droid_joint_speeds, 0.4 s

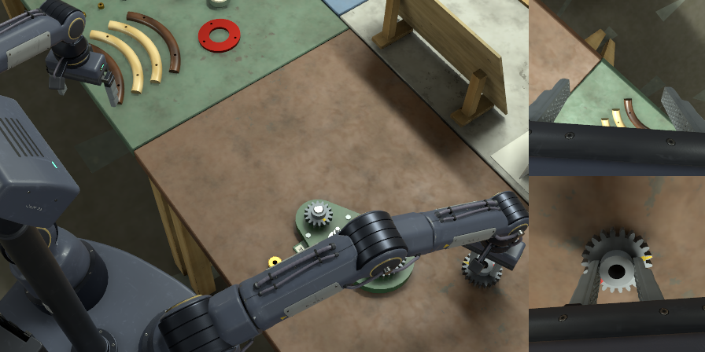R joints 29 62 -16 39 -2 68 -35, 561 -561 26, 1 0 -100, 0 100 0, 37. L joints -16 5 -22 105 -19 69 17, 383 299 250, 0 0 -100, -26 97 0, 108. Torso joints 537. Camera -258 -590 1569, 43 30 -85, 53 -85 -4

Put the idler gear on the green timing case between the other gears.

[-0.04, -0.10, -0.01, 0.04, -0.01, 0.08, 0.03, 1.00, 0.00, 0.00, 0.00, 0.00, 0.00, 0.00, 0.00, 0.02, 0.000]
